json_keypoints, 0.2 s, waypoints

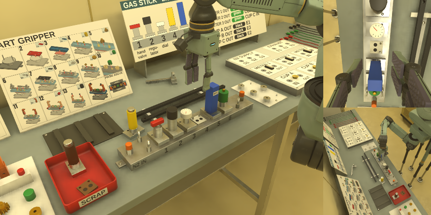R 594 -12 170, 0 0 -100, 100 3 0, 47. Base. Camera 96 460 526, 69 -47 -55, -58 -81 -4
{"arm": {"points": [593.3, -12.7, 289.6, 560.2, -13.2, 169.5, 627.3, -11.5, 169.7]}, "base": [0.0, 0.0, 0.000]}

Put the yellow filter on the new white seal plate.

{"arm": {"points": [626.4, 50.9, 279.6, 600.7, 32.7, 159.7, 651.9, 68.1, 159.5]}, "base": [0.4, 0.3, 0.000]}
